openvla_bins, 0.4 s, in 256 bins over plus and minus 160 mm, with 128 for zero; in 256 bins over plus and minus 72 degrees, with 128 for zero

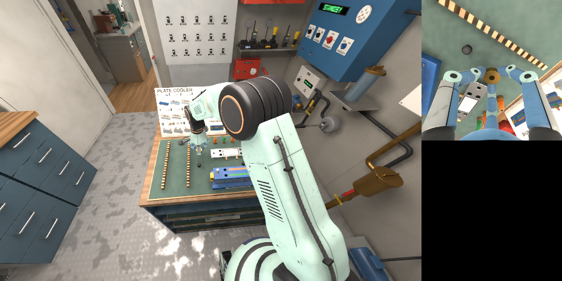R -64 50 764, 0 66 75, -9 -75 66, 25, tips 0 -21 146, 18 10 146, -18 10 146. Base. Head -5 49. Camera 680, 0 -66 -75

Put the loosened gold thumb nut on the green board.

128 148 151 128 128 128 19 128 128 128 128 128 128 128 128 128 128 128 128 128 128
